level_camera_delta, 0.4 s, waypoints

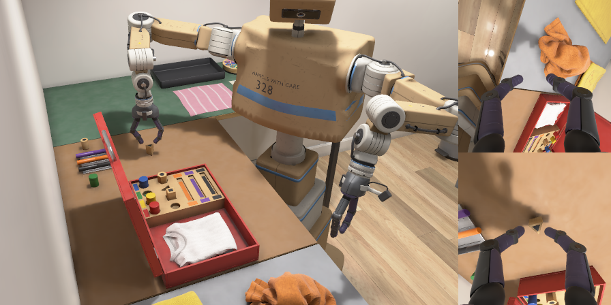R -281 844 1357, 0 100 0, 100 0 8, 34, tips 0 -25 146, 0 25 147. L 281 759 808, -27 90 -34, -57 -44 -70, 40, tips 0 28 146, 0 -28 147. Base. Camera 905, 1 55 83, 100 -1 0

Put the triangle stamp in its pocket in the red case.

R501514500500521500499t500500500i500500500 L500500500500500500501t500500500i500499500 B500500500
